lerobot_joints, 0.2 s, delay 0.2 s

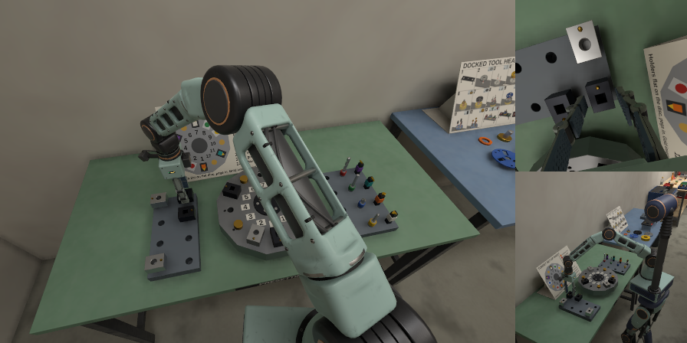R joints -30 57 20 75 -22 51 -48, 476 408 59, 0 0 -100, 97 23 0, 54. Torso joints 440. Base. Camera -2 138 724, 65 2 -76, 3 -100 0
{"j1.pos": -30.3, "j2.pos": 57.4, "j3.pos": 20.3, "j4.pos": 75.0, "j5.pos": -21.7, "j6.pos": 51.5, "j7.pos": -47.8, "grip.pos": 39, "t1.pos": 440.4, "forward.pos": 0.0, "left.pos": 0.0, "turn_left.pos": 0.0}

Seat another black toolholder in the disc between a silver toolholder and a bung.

{"j1.pos": -30.6, "j2.pos": 59.0, "j3.pos": 19.9, "j4.pos": 74.8, "j5.pos": -22.1, "j6.pos": 49.9, "j7.pos": -47.5, "grip.pos": 39, "t1.pos": 440.4, "forward.pos": -0.2, "left.pos": 0.0, "turn_left.pos": 0.0}
